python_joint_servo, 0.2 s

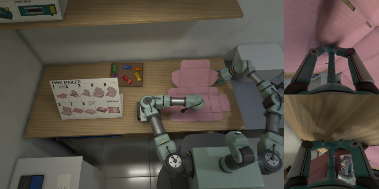R joints 85 33 -82 60 -88 83 -5, 650 -141 49, 11 63 -77, -99 0 -13, 0, tips 0 -6 132, 6 3 132, -4 3 133. L joints 83 22 -84 120 -153 110 119, 473 15 16, 38 -15 -91, 51 86 8, 0, tips 0 5 145, 4 -4 145, -5 -3 147. Torso joints 242. Base. Camera -113 335 1192, 50 2 -86, -2 -100 -4
right.servo_j([1.482, 0.568, -1.426, 1.045, -1.528, 1.448, -0.079])
right.gripper.move(0.000)
right.move_thumb(0.000, -0.006, 0.132)
right.move_index(0.006, 0.003, 0.132)
right.move_middle(-0.004, 0.003, 0.133)
left.servo_j([1.442, 0.389, -1.468, 2.099, -2.675, 1.912, 2.079])
left.gripper.move(0.000)
left.move_thumb(0.000, 0.005, 0.145)
left.move_index(0.004, -0.004, 0.145)
left.move_middle(-0.005, -0.003, 0.147)
torso.move(0.242)
base.move(0.000, 0.000, 0.000)

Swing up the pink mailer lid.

right.servo_j([1.516, 0.447, -1.477, 0.978, -1.551, 1.509, 0.013])
right.gripper.move(0.020)
right.move_thumb(0.000, 0.012, 0.117)
right.move_index(-0.018, -0.010, 0.107)
right.move_middle(0.020, -0.012, 0.106)
left.servo_j([1.456, 0.386, -1.584, 2.163, -2.780, 1.863, 2.201])
left.gripper.move(0.045)
left.move_thumb(0.000, -0.024, 0.124)
left.move_index(-0.029, 0.017, 0.112)
left.move_middle(0.031, 0.018, 0.109)
